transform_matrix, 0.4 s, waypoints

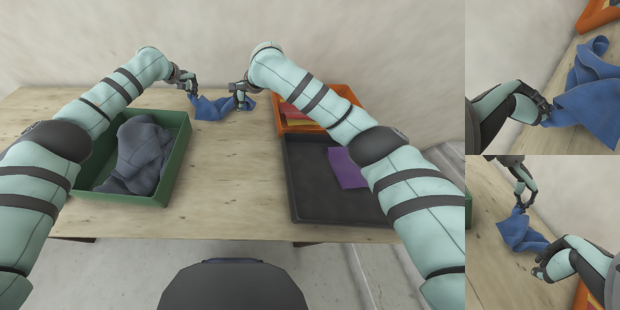R 657 -19 888, -6 13 -99, 97 25 -3, 9, tips 13 29 104, 18 50 106, 3 50 106. L 767 157 866, 12 -6 -99, -89 43 -14, 0, tips 14 -35 103, 17 -47 105, 3 -47 104. Base. Head 0 40. Camera 215 0 1238, 56 0 -83, 0 -100 0
right matrix: -0.246 0.967 -0.064 0.657 0.959 0.252 0.132 -0.019 0.143 -0.029 -0.989 0.888; gripper: 0.009; thumb: 0.013 0.029 0.104; index: 0.018 0.050 0.106; middle: 0.003 0.050 0.106
left matrix: -0.438 -0.891 0.120 0.767 -0.899 0.434 -0.063 0.157 0.004 -0.136 -0.991 0.866; gripper: 0.000; thumb: 0.014 -0.035 0.103; index: 0.017 -0.047 0.105; middle: 0.003 -0.047 0.104
base: 0.000 0.000 0.000
head: 0.000 0.699

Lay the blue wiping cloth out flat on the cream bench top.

right matrix: -0.246 0.964 -0.104 0.670 0.946 0.262 0.192 0.013 0.212 -0.051 -0.976 0.876; thumb: 0.013 0.028 0.104; index: 0.018 0.050 0.105
left matrix: -0.639 -0.762 0.107 0.769 -0.770 0.632 -0.092 0.159 0.002 -0.141 -0.990 0.867; thumb: 0.014 -0.043 0.100; index: 0.017 -0.041 0.102; middle: 0.003 -0.046 0.103
